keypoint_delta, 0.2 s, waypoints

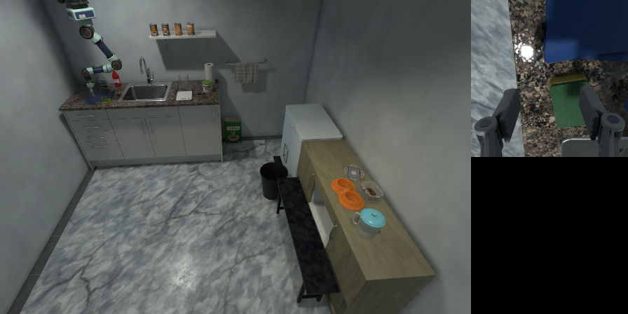R -1494 1162 2465, 0 100 1, -12 -1 99, 60. Base. Camera 1395, -1 64 77, 100 1 0

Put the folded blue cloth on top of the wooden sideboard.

R500500501499500498500501498
